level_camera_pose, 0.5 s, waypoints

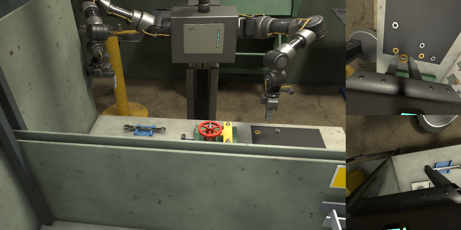R -397 814 1362, 0 100 0, 100 0 -7, 110. L 414 885 1144, 0 100 0, -14 0 -99, 26. Camera 1019, -2 60 80, 100 4 0
R401704590500600500600500493110 L603721536500600500486500401026

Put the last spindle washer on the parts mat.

L611748537500600500486500401000
